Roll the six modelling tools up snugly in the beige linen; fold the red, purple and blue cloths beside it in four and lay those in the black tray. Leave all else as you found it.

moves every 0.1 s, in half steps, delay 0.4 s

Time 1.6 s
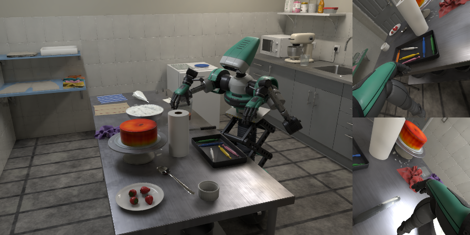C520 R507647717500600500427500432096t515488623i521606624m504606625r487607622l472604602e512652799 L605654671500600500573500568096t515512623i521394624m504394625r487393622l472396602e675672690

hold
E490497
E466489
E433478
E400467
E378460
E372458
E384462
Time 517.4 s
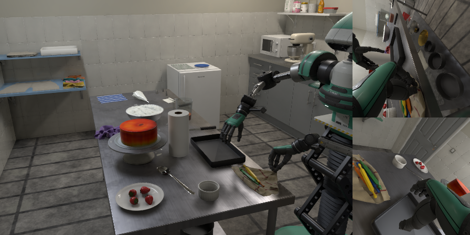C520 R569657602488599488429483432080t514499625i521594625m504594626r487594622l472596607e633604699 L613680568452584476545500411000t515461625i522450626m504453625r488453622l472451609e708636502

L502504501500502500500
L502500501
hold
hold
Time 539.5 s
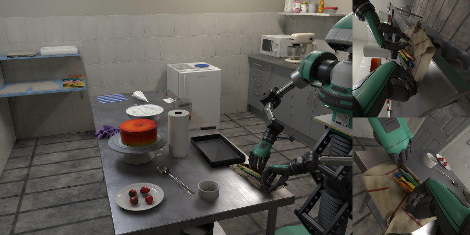C520 R598683574496600497425495434003t515538624i521555625m504556625r487556622l473558609e633627676 L596683534444580481533500406003t515462625i521444626m504444625r488444621l472442609e703621488

Rt501505498i500497499m500498499r500495500l500494500 Li501498501
Rt501507498
Ri500497499l500497500
Rt500505499 Li500498501
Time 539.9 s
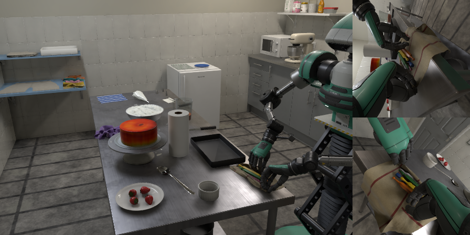C520 R598683574496600497425495434003t515537624i521555625m504556625r487556622l473558609e633627676 L596683534444580481533500406004t515462625i521443625m504444625r488444621l472442609e703621488

Rt500503499
Rm500499500r500499500 Li500499501
Rt500501500
Rt500500501
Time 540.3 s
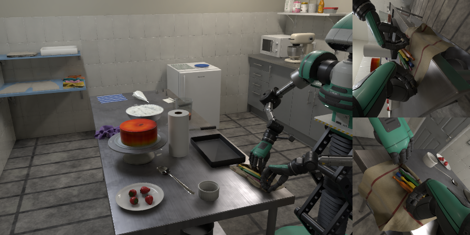C520 R598683574496600497425495434000t516543622i521553624m504554624r487551622l473552609e633627676 L596683534444580481533500406003t515462625i521443625m504444625r488444621l472442609e703621488

Rt500499500
Rt500499500i500499500r500499500l500499500 Li501498500
Rt500498500
Rt500498501m500501501
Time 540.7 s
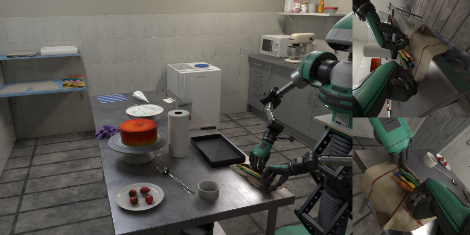C520 R598683574496600497425495434000t515543622i521554625m504553624r487550622l473552609e633627676 L596683534444580481533500406003t515462625i521444626m504444625r488444621l472442609e703621488

Ri499500500
Li500499500
Rt500498501
hold
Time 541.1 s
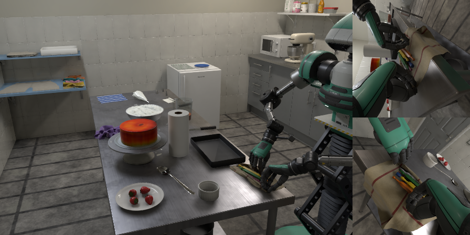C520 R598683574496600497425495434000t515541623i521553625m504553625r487550622l472552609e633627676 L596683534444580481533500406003t515462625i521444625m504444625r488444621l472442609e703621488

Ri501500500
hold
Li500500501
Rt500497501
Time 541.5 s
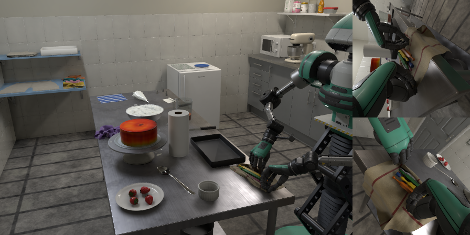C520 R598683574496600497425495434000t515541623i520554625m504554625r487549622l472552609e633627676 L596683534444580481533500406003t515462625i521443625m504444625r488444621l472442609e703621488

R500500500
R500496500 L501502498i501500500
R500490500 L501496498
R498484499l500499500 L501488498
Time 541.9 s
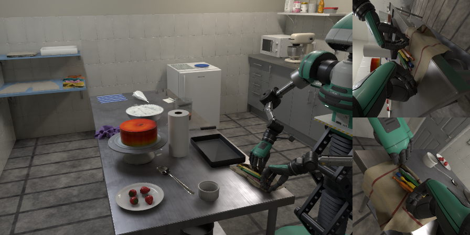C520 R598683574496600497425495434000t515541623i521554625m504554625r487549622l472552609e633627676 L596683534444580481533500406003t515462625i521444626m504444625r488444621l472442609e703621488

R500478500t500499500i500502500m500502500r500506500l500503500 L501480498
R500476500r500507500l500505500 L500478500
R500480500 L500480500i499500500
R500486500l500505500 L500486500
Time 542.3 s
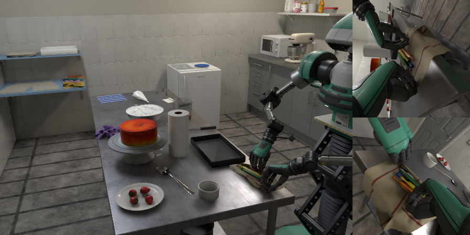C520 R598682574496600497425495434000t515539624i521554625m504554625r487549622l472551609e633626676 L596682534444581481533500406003t515462625i522444626m504444625r488444621l472442609e703621487

R500492500l500503500 L498492499
R500496500 L500496500
hold
hold
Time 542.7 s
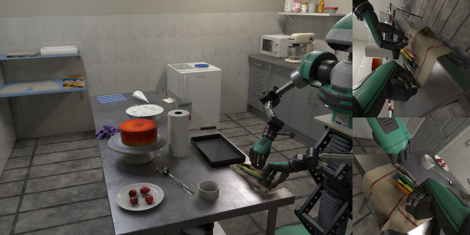C520 R598678574496600497425495434003t515538624i521556625m504556625r487556622l472556609e632625676 L596678533444581481533500406003t515462625i521444626m504444625r488444621l472442609e704619486

L500500500
hold
R499498502 L499498502502500501500t500504500i500496500m500496501r500495500l500495500
R495492507 L502494505504500499500t500510500i500490500m500490501r500491500l500490500
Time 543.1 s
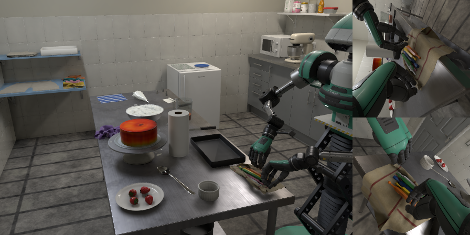C520 R598677574496600497425495434003t515538624i521556625m504556625r487556622l472558609e632625677 L596678533444581481533500406003t515462625i521444626m504444625r488444621l472442609e704619486

R488484517499498502500 L508490507507502498500t500515500i500485500m500488500r500485501l500490500
R481476529497498503500 L513486511510506497500t500518500i500483500m500488500r500483501l500486500
R474468539497496503500 L518482515514508496500t500518500i500482500m500486500l500485500
R466462548497496503500 L521476520517510495500t500518499i500483499m500484500r500486500l499480500
R461458552497494503500 L522474522518510496500t500517499i500484499m500483500r500485500l500482498
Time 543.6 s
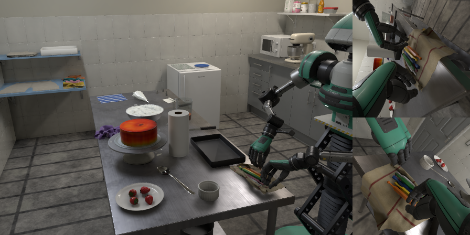C520 R597676576495600497425494434003t515538624i521556625m504556625r487556622l472558609e632624678 L597677534445582483532503405021t515471625i521435626m504435626r488435621l472433609e704619486

R460458554495496502500 L524474523520510496500i500490500m500486500r500486499
R463460553494496504500 L526476528521510495500t500506500
R468462550496496505500 L525482532521510495500
R469466546497494503500 L523492538523510493500r500499500
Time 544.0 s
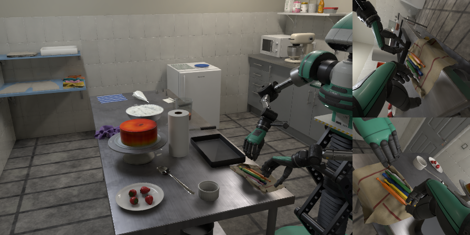C520 R590668585493600494428491432003t515538624i521556625m504556625r487556622l472558609e632617688 L601672539446584496526512404063t515493624i521413625m504416626r488416622l471410609e706616484

R472470543497494503500 L519500543525510494500
R473476541497496503500 L518508546525510494500
R476480538497496503500 L518514553525508494500
R477482536497496503500 L518518557525508494500
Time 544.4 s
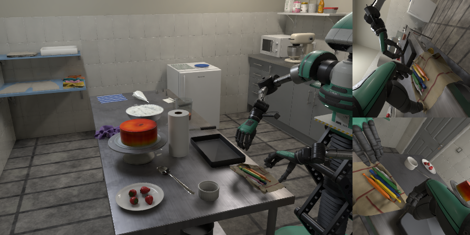C520 R583660595490599490430486429003t515538624i521556625m504556625r487556622l472558609e634608697 L606669546450585513520526406076t515499624i521408626m504408626r488407621l472406608e708617484

R477482536497496503500 L520520558525508494500
R476482538497496503500 L521520556525508496500
R477482536497496501500 L518522553523508495500
R477484534497496501500 L512524551518506496500
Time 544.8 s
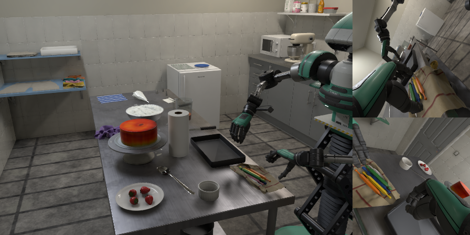C520 R577656603488599488433483428003t515538624i521556625m504556625r487556622l472558609e636602703 L610671558455583532516543411076t515499624i521408626m504408626r488407621l472406608e709624489

R478486533497496501500 L508524543514504496500e492524529
R479490529497496501500 L505524535510504497500e490520524
R481492525500496500500 L499526527e490518522
R484496522500496500500 L498530525503500499500e490516522
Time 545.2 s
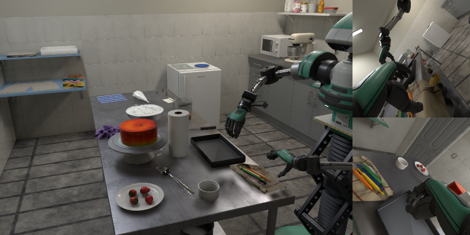C520 R572652611487598485436480426003t515538624i521556625m504556625r487556622l472558609e639596707 L614675569459578547513556418076t515499624i521408626m504408626r488407621l472406608e709631496

R485494518 L497526520
R489496513500498500500 L497520514500500500500
R492498510 L499514510
R495500507 L498506506
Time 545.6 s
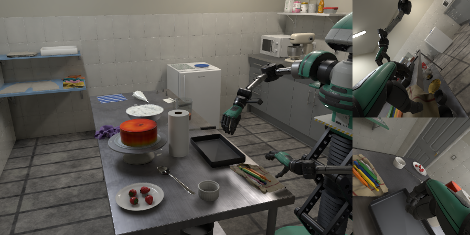C520 R568650616487598484438480424003t515538624i521556625m504556625r487556622l472558609e640593708 L614681576461576552512560421076t515499624i521408626m504408626r488407621l472406608e707635501

L499502502
hold
hold
hold
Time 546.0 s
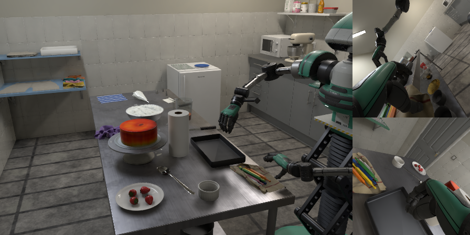C520 R566650619487598484439480424003t515538624i521556625m504556625r487556622l472558609e640593709 L614684579462576552512560421076t515499624i521408626m504408626r488407621l472406608e706637503

L498500499
L497500501
L494502504
L492504506
L491504507
L491504507
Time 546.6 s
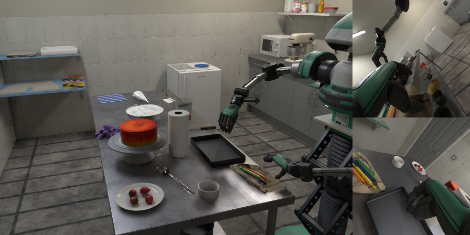C520 R566650619487598484439480424003t515538624i521556625m504556625r487556622l472558609e640593709 L614684579461576552512560421076t515499624i521408626m504408626r488407621l472406608e705637504

L491504507
L493504508
L495502509
L495502509
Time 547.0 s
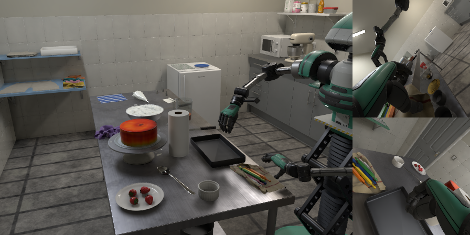C520 R566650619487598484439480424003t515538624i521556625m504556625r487556622l472558609e640593709 L611686580462576552512560421076t515499624i521408626m504408626r488407621l472406608e704638505

L495502509
L494502511
L494502511
L494500511
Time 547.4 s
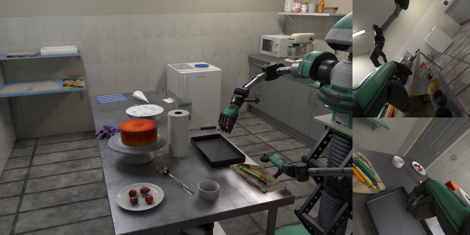C520 R566650619487598484439480424003t515538624i521556625m504556625r487556622l472558609e640593709 L610686582462576552512560421076t515499624i521408626m504408626r488407621l472406608e702638507

L494500511
L496500511
L496498511
L496496511
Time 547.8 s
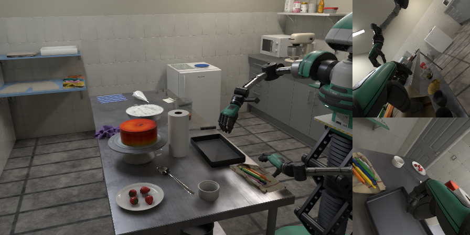C520 R566650619487598484439480424003t515538624i521556625m504556625r487556622l472558609e640593709 L609687584462576552512560421076t515499624i521408626m504408626r488407621l472406608e701639508

L494496511
L497496509
L497496509
L499496510
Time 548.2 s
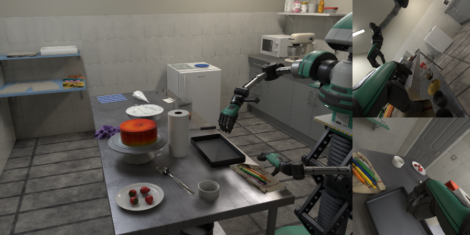C520 R566650619487598484439480424003t515538624i521556625m504556625r487556622l472558609e640593709 L608686586462576552512560421076t515499624i521408626m504408626r488407621l472406608e699639510

L499498508
L500498506
hold
hold
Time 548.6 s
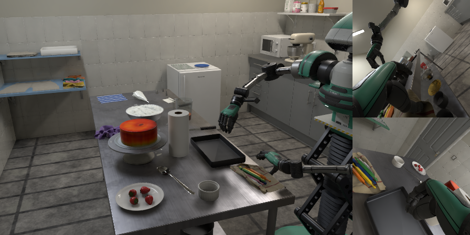C520 R566650619487598484439480424003t515538624i521556625m504556625r487556622l472558609e640593709 L607686588461576552512560421076t515499624i521408626m504408626r488407621l472406608e698639510

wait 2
L499498502
L498494506
L499490510
L500486513
